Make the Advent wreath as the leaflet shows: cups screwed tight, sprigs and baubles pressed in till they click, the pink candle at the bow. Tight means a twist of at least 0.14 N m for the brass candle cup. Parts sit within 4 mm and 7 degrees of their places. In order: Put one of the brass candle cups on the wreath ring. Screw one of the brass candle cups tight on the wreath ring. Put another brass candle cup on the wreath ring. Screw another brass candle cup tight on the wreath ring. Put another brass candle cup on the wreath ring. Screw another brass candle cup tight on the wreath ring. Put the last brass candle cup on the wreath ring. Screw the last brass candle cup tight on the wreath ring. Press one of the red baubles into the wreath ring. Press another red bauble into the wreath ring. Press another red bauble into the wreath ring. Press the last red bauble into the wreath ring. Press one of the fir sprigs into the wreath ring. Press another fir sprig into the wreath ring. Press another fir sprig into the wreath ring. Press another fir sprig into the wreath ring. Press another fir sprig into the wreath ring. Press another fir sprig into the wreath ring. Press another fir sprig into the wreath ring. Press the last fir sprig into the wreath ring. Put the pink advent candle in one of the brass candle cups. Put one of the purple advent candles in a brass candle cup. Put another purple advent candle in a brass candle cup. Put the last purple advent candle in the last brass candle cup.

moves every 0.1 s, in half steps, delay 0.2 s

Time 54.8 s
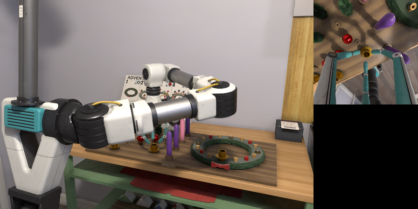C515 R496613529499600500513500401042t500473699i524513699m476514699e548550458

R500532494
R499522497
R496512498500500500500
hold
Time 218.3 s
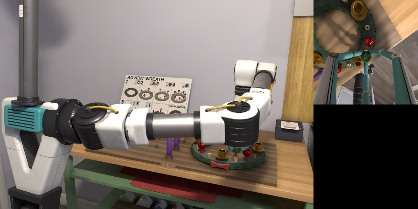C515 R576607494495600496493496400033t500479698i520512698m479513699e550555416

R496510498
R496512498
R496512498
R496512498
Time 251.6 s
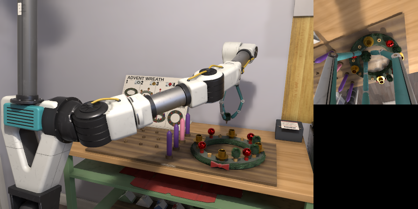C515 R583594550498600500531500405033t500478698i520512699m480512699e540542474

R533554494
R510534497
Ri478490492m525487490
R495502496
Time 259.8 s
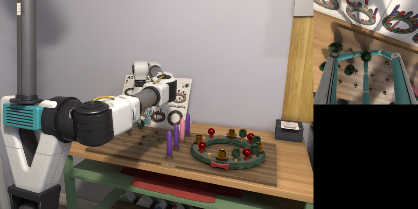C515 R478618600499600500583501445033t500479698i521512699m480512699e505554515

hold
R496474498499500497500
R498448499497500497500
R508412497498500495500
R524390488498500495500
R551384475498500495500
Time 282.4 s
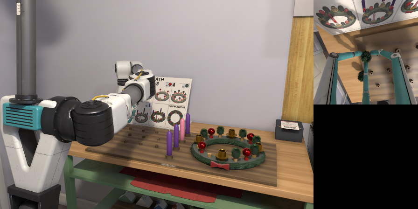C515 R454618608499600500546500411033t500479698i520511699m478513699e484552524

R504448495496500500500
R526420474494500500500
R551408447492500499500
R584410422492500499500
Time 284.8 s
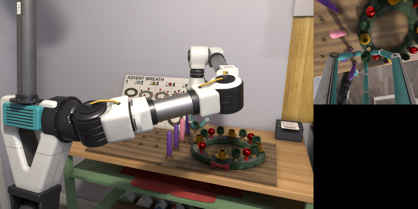C515 R542598527499600493546495411034t500479698i520512699m478513699e549544446

hold
R496502498m526487491
hold
hold
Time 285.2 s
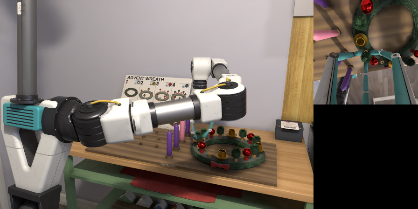C515 R544607526499600493546494411034t500479698i519512699m478513699e550548443

hold
R497500497
R500504496
R500508496
R499510497
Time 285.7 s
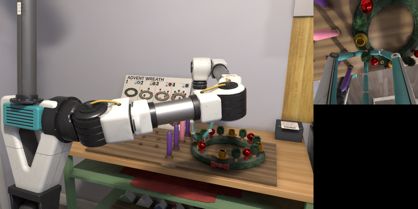C515 R544608526499600493546494411034t500479698i520512699m478514699e550548443

R497510497i474489490m526487490
R497510497
R499510497
R498512499
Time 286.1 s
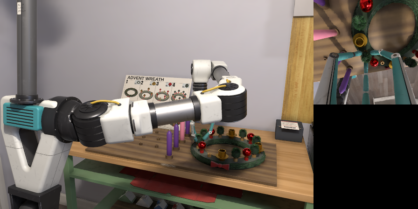C515 R544610525499600493546494411034t500480698i519512699m478514699e550549442

R498512499
R499512497
R499510497
R499510497
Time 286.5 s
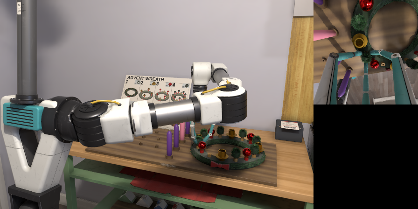C515 R544612525499600493546494411033t500479698i519512699m478514699e550549442

R498496499
R499496497
hold
hold
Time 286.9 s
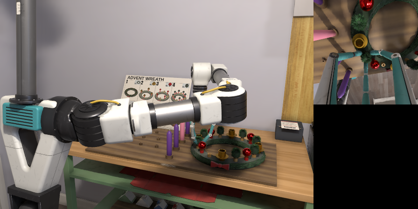C515 R544612525499600493546494411033t500479698i519512699m478513699e550550442

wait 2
Rt500510497i482493494m519491494
R497496497t500503500i495498499m506497499
R496496498t500499500i501500500m499500500
Rt500499500i501501500m499501500
Rt500499500i501501500m499501500
Rt500498500i501501500m498501500
Rt500493500i505503500m496503500
Rt500493500i505503500
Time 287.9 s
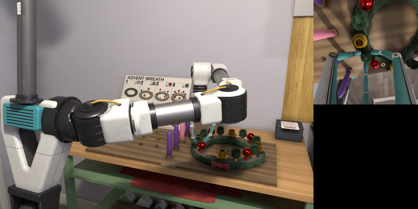C515 R544612525499600493546494411038t500477699i522512699m476514699e550550442

Rm499501500
hold
hold
hold
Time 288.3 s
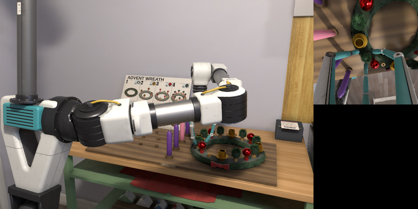C515 R544612525499600493546494411050t500469699i527516699m473516699e550550442

R496490498t500499500
R496470498503498499500t500499501
R493442501504498500500
R480408507507494499500
R458388518509488499500
R426394539509482499500
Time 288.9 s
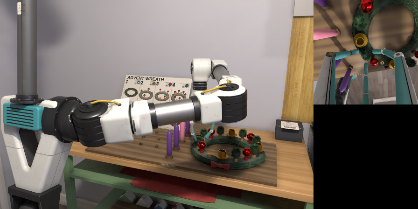C515 R544606526499600495547496412051t500468700i527516699m473516699e550549442

R396418555506476500500e481460563
R375452570504474500500e477464583
R363476576502472501500e471470594
R361496577500472500500e465480602
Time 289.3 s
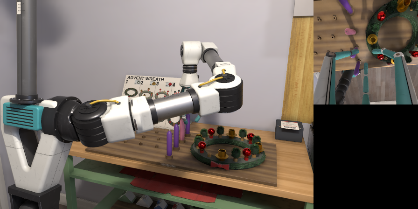C515 R532590533500600499556500417051t500468700i527516699m473516699e548543448

R361508577499470502500e459488606
R363518578500470500500e453492604
R361524577502468501500e446496606
R363528576502468501500e441500603
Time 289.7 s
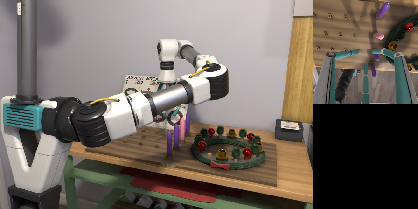C515 R508590547500600499570499428051t500468700i527516699m473516699e542538466

R364530574502468501500
R366534575502468501500
R365534577502468501500
R365536577502468501500
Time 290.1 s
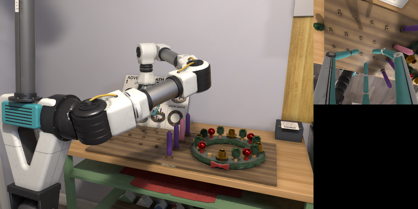C515 R485595561500600499582499443051t500468700i527516699m473516699e532536485

R366538575502468501500
R366540575502470501500
R369540574502472501500
R377540569502474501500
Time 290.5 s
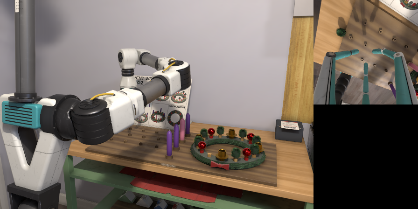C515 R463602575500600499591499459051t500468700i527516699m473516699e517539503

R394540559502474501500
R423538542502478501500
R448534527502482501500
R473522513
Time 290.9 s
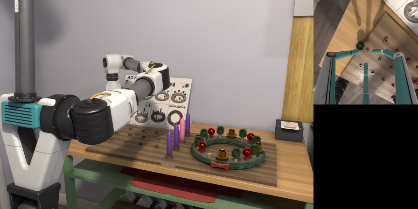C515 R443609588500600499597500475051t500468700i527516699m473516699e499543516

hold
hold
R498498499
hold
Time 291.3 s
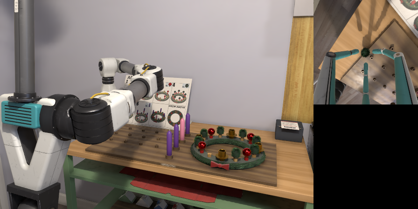C515 R438613590500600499598500481051t500468700i527516699m473516699e493545520

hold
R496520498
R494540498
R494548498
R496538500
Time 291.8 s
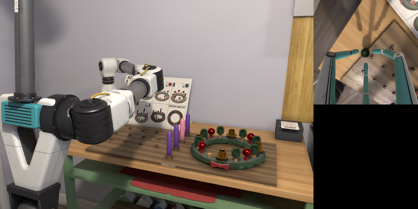C515 R438613591500600500598500480051t500468700i527516699m473516699e493546520

hold
R496508498
hold
hold
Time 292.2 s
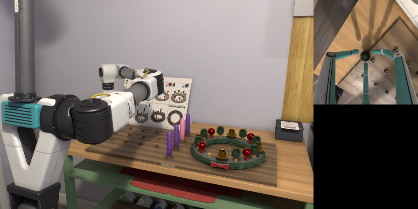C515 R438620591500600499598500480051t500468700i527516699m473516699e493549520

hold
Rt500503500i498499500m502498500
Rt500506500i493496500m507496500
Ri496498500m504497500
Rt500506500i496498500m504497500
